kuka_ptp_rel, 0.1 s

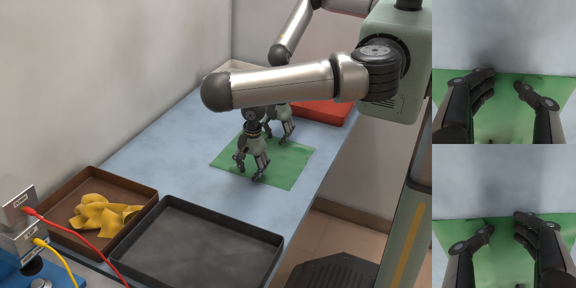R joints 90 24 -122 112 -61 -12 -4, 405 -109 18, 0 -1 -100, -100 1 0, 32, tips 0 -26 145, 23 25 147, 0 24 146, -23 25 147. L joints 83 30 -113 113 -68 -16 -10, 407 128 18, 1 0 -100, 100 -1 1, 33, tips 0 26 145, 23 -24 147, 0 -24 146, -23 -25 146. Torso joints 776. Base. Camera -46 1226 933, 39 -73 -56, -88 -47 0

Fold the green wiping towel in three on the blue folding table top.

R: GRIP(32.6)
R: SET_thumb({thumb_x 0.0, thumb_y 2.1, thumb_z -0.4})
R: SET_index({index_x 0.0, index_y -2.0, index_z 0.0})
R: SET_middle({middle_x 0.0, middle_y -1.1, middle_z 0.0})
R: SET_ring({ring_x 0.0, ring_y -2.0, ring_z -0.1})
L: GRIP(33.3)
L: SET_thumb({thumb_x 0.0, thumb_y -1.2, thumb_z 0.0})
L: SET_index({index_x 0.0, index_y 1.1, index_z 0.0})
L: SET_middle({middle_x 0.0, middle_y 1.9, middle_z -0.5})
L: SET_ring({ring_x 0.0, ring_y 1.8, ring_z -0.1})
